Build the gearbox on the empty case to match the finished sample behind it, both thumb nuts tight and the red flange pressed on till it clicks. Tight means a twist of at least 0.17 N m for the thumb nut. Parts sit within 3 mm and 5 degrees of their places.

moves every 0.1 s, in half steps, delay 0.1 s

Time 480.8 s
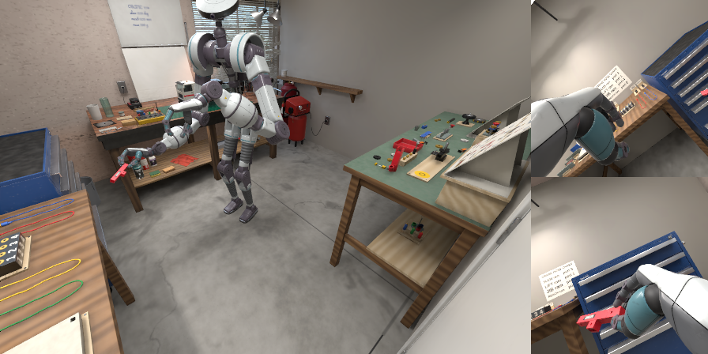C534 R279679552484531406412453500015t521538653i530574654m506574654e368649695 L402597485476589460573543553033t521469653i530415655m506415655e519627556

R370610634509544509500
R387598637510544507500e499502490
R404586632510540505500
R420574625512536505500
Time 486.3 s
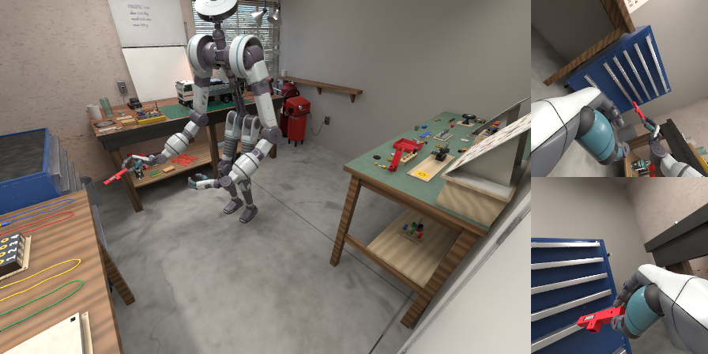C534 R243717603441540429423445533015t521538653i530574654m506574654e366652694 L380711565430501571570483569033t521469653i530415655m506415655e512651605

R502546500e508552498 L502544502e495550516
R500548500e506554496 L500548500e491552513
R498550500e500552496 L498550498e487552513
R500552500e500550496 L498552498e487552511
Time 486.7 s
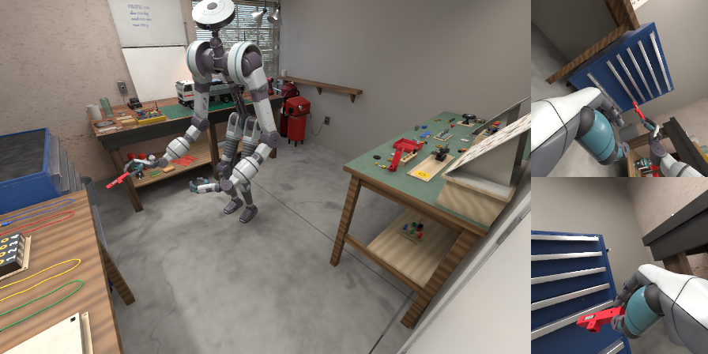C534 R243726603441540430423445532015t521538653i530574654m506574654e368662694 L380721565430501571570483569033t521469653i530415655m506415655e511661608

R498542498e502550498 L498544498e494550508
R498536498e506550500 L498538498e498546506
R500540498e504548498 L500542500e496548508
R500542498e502548498 L500544500e494548508
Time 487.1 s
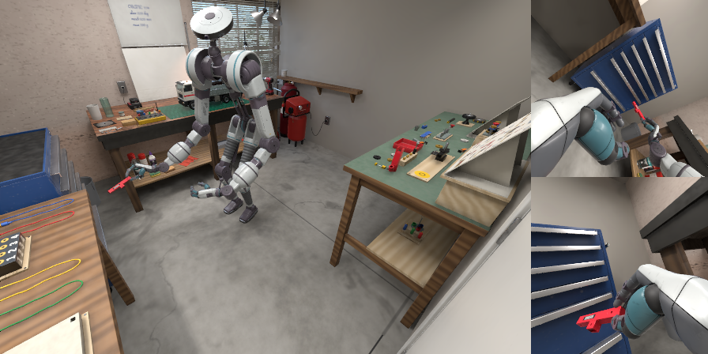C534 R243737603441540430423445532015t521538653i530574654m506574654e369675693 L380732565430501571570483569033t521469653i530415655m506415655e509673611

R500540500e504548500 L500542500e498546508
R498538500e504546500 L498540498e498546506
R500540498498500502500e502546498 L498542498e496546504
R500544498e500546496 L498544498e494546506
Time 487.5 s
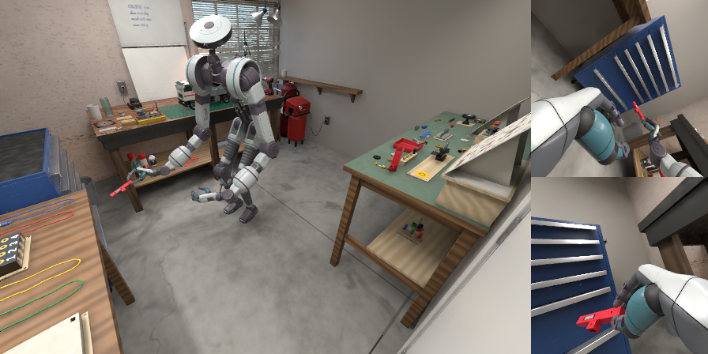C534 R243745603441540430423445533015t521538653i530574654m506574654e369684693 L380740565430501571570483569033t521469653i530415655m506415655e508683612

R500544498e502546498 L500542498e496544506
R498542498e500544498 L500544498e494544506
R500540498e502544498 L500542498e494544504
R500544500e502542498 L498544500e492544504
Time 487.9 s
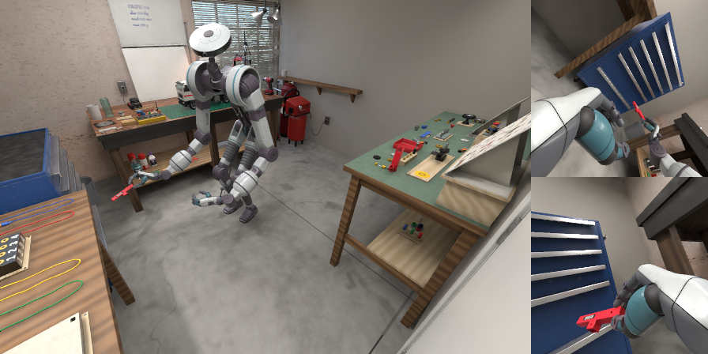C534 R243753603441539429424444533015t521538653i530574654m506574654e369691692 L380748565430501571570483569033t521469653i530415655m506415655e507690613

R500544500e500542498 L498542500e494542504
R498542500e500542498 L498542500e494542504
R500544500e500542498 L500546498e492542504
R500542500e500542498 L500546498e492542504
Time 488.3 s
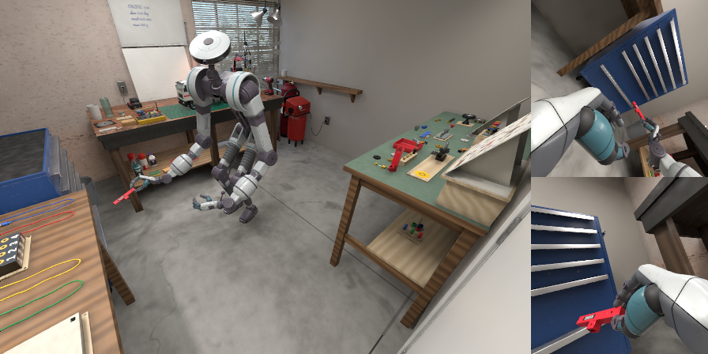C534 R243762602441539429424444533015t521538653i530574654m506574654e369700692 L380757565430501571570483569033t521469653i530415655m506415655e506699613

R500542500e500542498 L500542500e494542504
R500544500e500542496 L500544500e494542504
R500544500e500542496 L500544500e494542504
R500542498e500542498 L500544500e496542504
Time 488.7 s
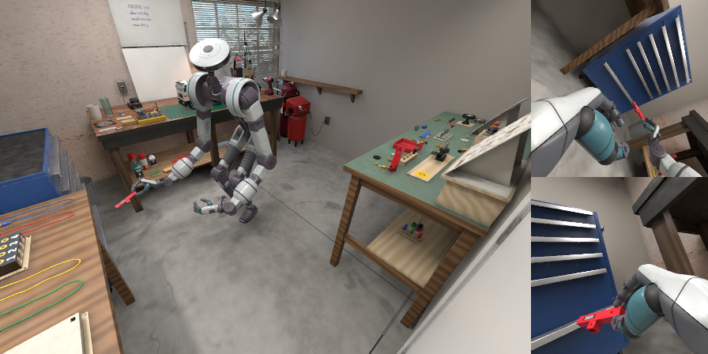C534 R243771602441539429424444533015t521538653i530574654m506574654e369709691 L380766564430501571570483569033t521469653i530415655m506415655e504707614

R498542498e500542498 L500544500e496542504
R500546500e500542498 L500546500e494544504
R500542500t506534487e500544500 L498542498e494542504
R500542500e502544500 L498542500e496544502
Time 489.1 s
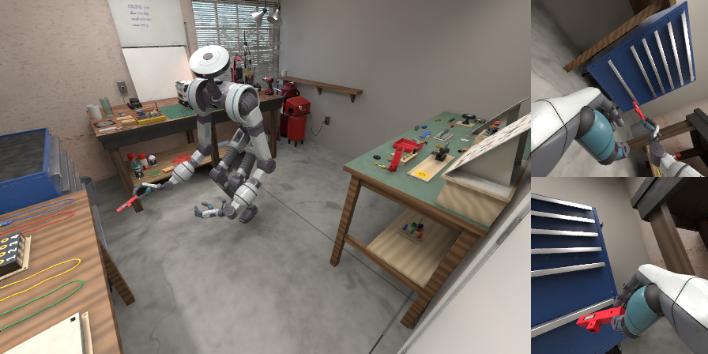C534 R243781602441539429424444533015t521538653i530574654m506574654e369718690 L380776564430501571570483569033t521469653i530415655m506415655e503716615

R500544500e500544496 L500546500e494544502
R500546500e500544496 L502548500e494544504
R500544498e500544498 L500544500e494544504
R500542500e502546498 L500544500e496544504
